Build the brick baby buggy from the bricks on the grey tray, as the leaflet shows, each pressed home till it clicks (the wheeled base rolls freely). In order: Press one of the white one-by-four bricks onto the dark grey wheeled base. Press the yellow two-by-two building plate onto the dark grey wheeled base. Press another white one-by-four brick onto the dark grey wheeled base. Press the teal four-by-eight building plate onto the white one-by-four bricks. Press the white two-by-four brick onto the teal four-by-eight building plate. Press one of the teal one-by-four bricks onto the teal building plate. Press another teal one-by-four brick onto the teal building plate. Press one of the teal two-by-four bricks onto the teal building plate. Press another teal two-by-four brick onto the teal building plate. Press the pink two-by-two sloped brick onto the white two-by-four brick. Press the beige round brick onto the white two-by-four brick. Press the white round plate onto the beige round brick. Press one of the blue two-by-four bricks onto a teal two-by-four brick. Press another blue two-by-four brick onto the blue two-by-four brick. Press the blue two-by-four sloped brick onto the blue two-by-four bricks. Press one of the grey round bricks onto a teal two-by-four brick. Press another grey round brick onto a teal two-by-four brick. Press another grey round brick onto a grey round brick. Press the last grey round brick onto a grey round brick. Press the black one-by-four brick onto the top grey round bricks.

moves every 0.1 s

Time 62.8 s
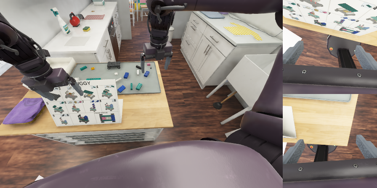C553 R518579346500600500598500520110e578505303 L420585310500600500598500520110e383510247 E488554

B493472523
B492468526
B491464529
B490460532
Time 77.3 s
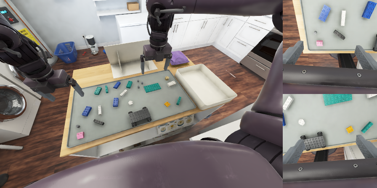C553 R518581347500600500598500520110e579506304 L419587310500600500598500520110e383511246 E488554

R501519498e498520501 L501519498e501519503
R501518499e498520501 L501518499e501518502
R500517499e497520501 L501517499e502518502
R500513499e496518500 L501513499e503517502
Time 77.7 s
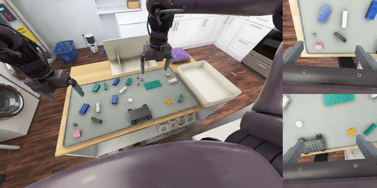C553 R517581347500600500598500520110e579506304 L420587311500600500598500520110e383510246 E488554

R501506499e497510499 Le502510502
hold
hold
hold
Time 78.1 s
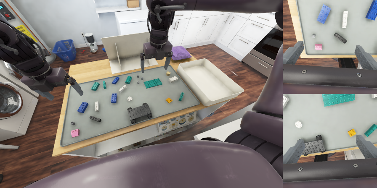C553 R517579347500600500598500520110e578505304 L420585311500600500598500520110e384510246 E488554

hold
hold
B503497500
B508492501
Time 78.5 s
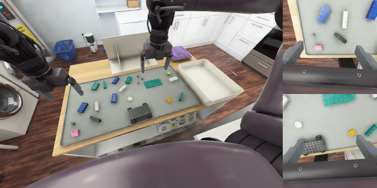C553 R517579347500600500598500520110e579505304 L420585311500600500598500520110e384510246 E488554

B509491501
hold
hold
hold
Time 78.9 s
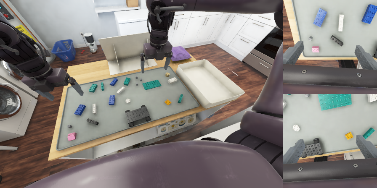C553 R517580346500600499598500520110e578505302 L419585310500600499598500520110e383510244 E488554

hold
hold
hold
hold
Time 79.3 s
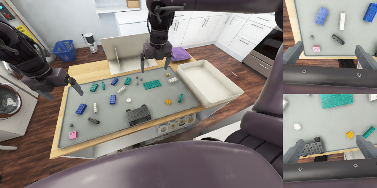C553 R517579347500600500598500520110e578505304 L420585311500600500598500520110e384510246 E488554

hold
hold
hold
R500500498500477500460e492485490 L501499499500523500468e507489499
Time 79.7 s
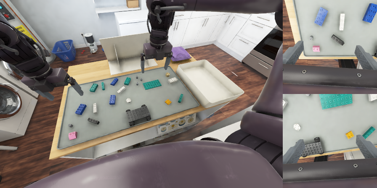C553 R517579347500600500598500520110e578505304 L420585310500600500598500520110e384510246 E488554

R500500499500455500460e489477484 L501500500500545500500
R501498499500448500460 L500499499500552500500
R501499499500447500500e493490493 L501501499500551500500e504494501
R501500500500447500500 L504510501501539500500
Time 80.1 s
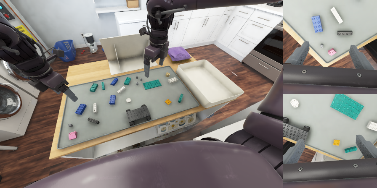C553 R517579347500600500558500581103e575497298 L420585311500600500586500450078e386506245 E488554

R502501499500449500460 L507520503501525500500
R507509495500462500460 L509530506500518500500
R513517492501475501460 L511536507500517500500
R519527489500481501464e522514504 L513539507500517500500
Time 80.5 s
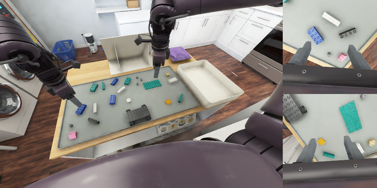C553 R520583345500600500503500600051e578497296 L423598313500600500565500424078e387508251 E488554

R523533486500483500500e525520507 L513538507501517500500e501517525
R525536484500483500500e527523506 L512538507501517500500e498525526
R524536483500483500500e528526506 L511537506501517500500e498527525
R524536484500483500500e526527505 L509531505501517500500e500523521
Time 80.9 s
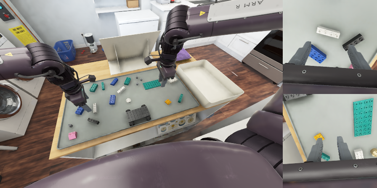C553 R530599338500600500476500597030e590507298 L428615316500600500543500410078e386518261 E488554

R525536485500483500500e525529503 L507522504501516500500e502515515
R525537485501483500500e523530501 L504511501500510500500
R524535485501482500500e522527498 L502503499
R520528486500482500500e518524498
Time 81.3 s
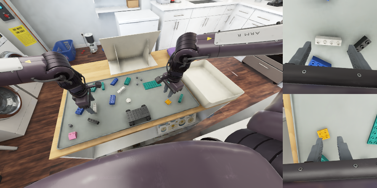C553 R540615332500600500451499587030e601519298 L430622318500600500528500404078e387522265 E488554

R515520489500484499500e513517498
R508510494500490499500
hold
hold
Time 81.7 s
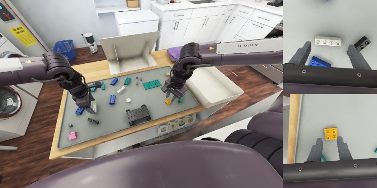C553 R545621330500600500437500578030e605524297 L430622318500600500528500404078e387522265 E488554

hold
L500499499
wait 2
L500498498
R500499498
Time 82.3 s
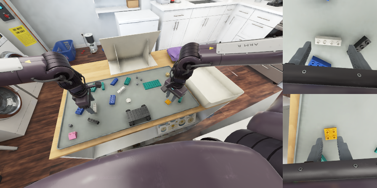C553 R544621330500600500438500578030e605524297 L430621318500600500528500404078e387521265 E488554

hold
hold
hold
R500504501
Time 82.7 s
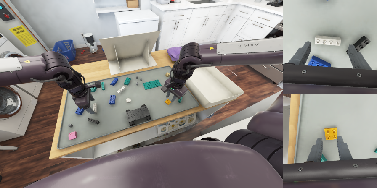C553 R544621330500600500438500578030e605524297 L430621318500600500528500404078e386521265 E488554

R500509503500499500500e498508506
R500516501e499515508
R500520499 L500501500
R500516499 L499510502e499510506
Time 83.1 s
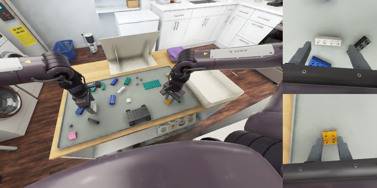C553 R544629330500600500437501578030e605529299 L430622318500600500528500404078e386522265 E488554

R500508500e500508503 L498519503e498518509
R500503499e502509501 L498520502e499516508
R500501499e502507501 L499515500
R500500498 L500507499
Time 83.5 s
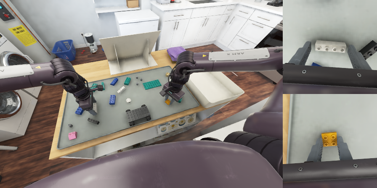C553 R545630330500600500437500578030e605532300 L429630319500600500528500404078e386527268 E488554

hold
hold
L500499500501500500460
L500499500500500500460
L500499499500500500460
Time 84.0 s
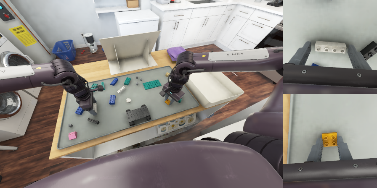C553 R545630330500600500437500578030e605532300 L430630319500600500528500404078e386528268 E488554

hold
hold
L499500499500500500460
L499500499500500500490
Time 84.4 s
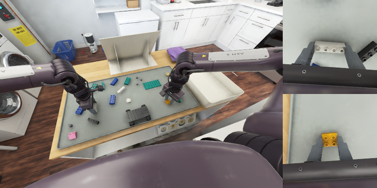C553 R544630330500600500437500578030e605532300 L429630319500600500528500404062e386528268 E488554

L500500499500500500490
L500500499500500500490
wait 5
L509492496
L520485493
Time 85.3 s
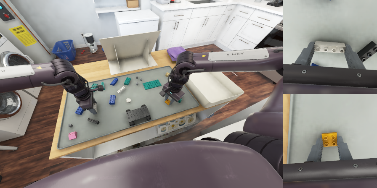C553 R545630330500600500437500578030e605532300 L431629318500600500528500404062e386527268 E488554

L533483489
L544484486500499500500
L548486486e522491520
L549488486e525489521
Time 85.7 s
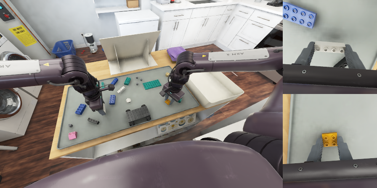C553 R544630330500600500437500578030e605532300 L448622313500600500529500404062e393524274 E488554

L550488486500499500500
L550487485
L550488486500499499500
L548489487500499499500
